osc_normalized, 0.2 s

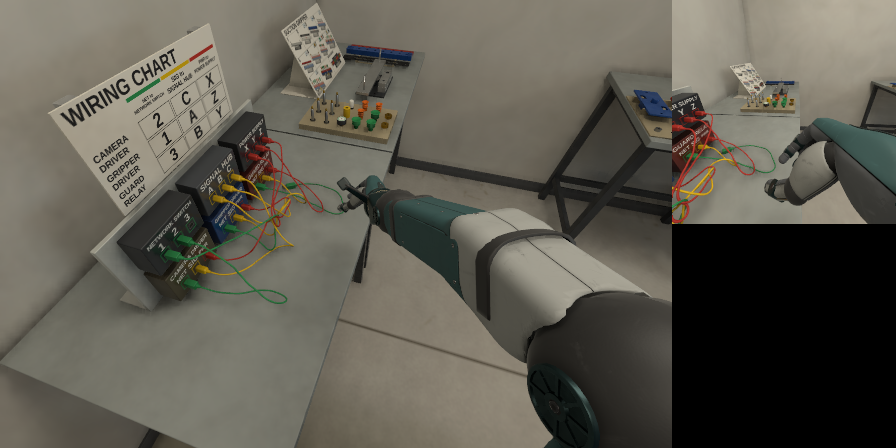R 324 632 187, -26 62 -74, 92 38 0, 16, tips 15 25 125, 15 69 125, 7 44 74. Base. Head 53 49. Camera -12 235 698, 40 53 -75, 79 -61 0

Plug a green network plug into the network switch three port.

[0.000, 0.000, 0.000, 0.000, 0.000, 0.000, 0.67, 0.000, 0.000, 0.000, 0.000, 0.000, 0.000, 0.000, 0.000, 0.000, 0.384, 0.010, 0.097, 0.000, 0.000]
